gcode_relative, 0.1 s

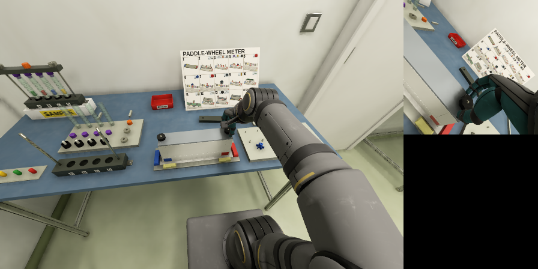R 390 7 140, 0 1 -100, 100 10 0, 36, tips 13 14 104, 20 63 105, 6 63 105. Base. Head -7 47. Camera 18 149 529, 68 -8 -73, -12 -99 0

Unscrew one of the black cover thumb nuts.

G91 G1 X0.0 Y0.0 Z0.0 A0.0 B-0.1 C-11.5 S35.6
